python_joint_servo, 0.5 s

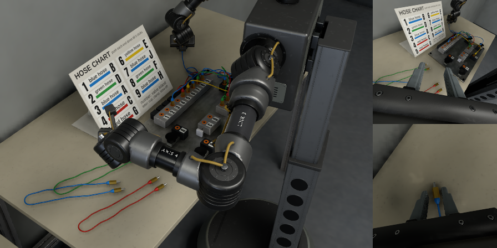R joints 78 30 -128 75 -67 -37 34, 564 -475 28, 25 -62 -74, -92 -38 0, 28. L joints 128 101 -123 111 -58 44 -133, 386 436 328, 30 -81 -50, -94 -34 0, 40. Torso joints 872. Base. Camera -114 1291 1232, 26 -70 -67, -93 -36 1
right.servo_j([1.363, 0.523, -2.233, 1.315, -1.173, -0.640, 0.592])
right.gripper.move(0.028)
left.servo_j([2.241, 1.761, -2.142, 1.934, -1.004, 0.764, -2.319])
left.gripper.move(0.040)
torso.move(0.872)
base.move(0.000, 0.000, 0.000)

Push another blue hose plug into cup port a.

right.servo_j([1.318, 0.540, -2.177, 1.269, -1.150, -0.671, 0.523])
left.servo_j([2.242, 1.761, -2.140, 1.935, -1.005, 0.764, -2.317])
